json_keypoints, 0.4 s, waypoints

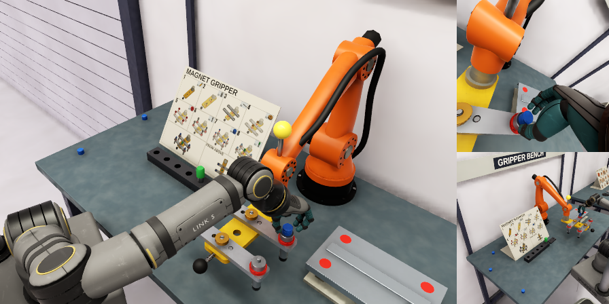R 515 -230 195, 3 8 -100, 97 -24 1, 30, tips 13 18 104, 18 60 105, 3 61 105. Base. Camera 128 -611 782, 42 68 -60, 86 -52 1
{"arm": {"points": [512.2, -240.5, 314.6, 491.3, -224.4, 194.9, 539.6, -236.4, 195.2], "thumb": [12.5, 18.1, 104.5], "index": [18.0, 60.4, 105.0], "middle": [3.4, 60.5, 105.4]}, "base": [0.0, 0.0, 0.000]}

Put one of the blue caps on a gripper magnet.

{"arm": {"points": [514.8, -229.9, 330.1, 490.6, -224.0, 210.1, 538.9, -236.0, 210.1], "thumb": [12.7, 18.1, 104.5], "index": [17.9, 60.0, 104.9], "middle": [3.4, 60.6, 105.3]}, "base": [0.2, -0.1, 0.000]}
